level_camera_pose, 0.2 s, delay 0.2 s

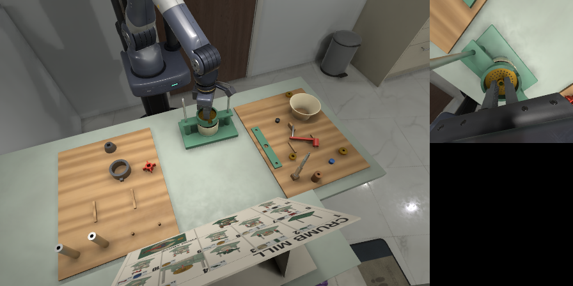R -26 638 580, 0 100 0, -13 0 -99, 15. Base. Camera 1582, 0 82 58, 100 0 0
R493660395500600500487500401015 B500500500

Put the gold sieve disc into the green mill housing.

R493660395500600499487499401011
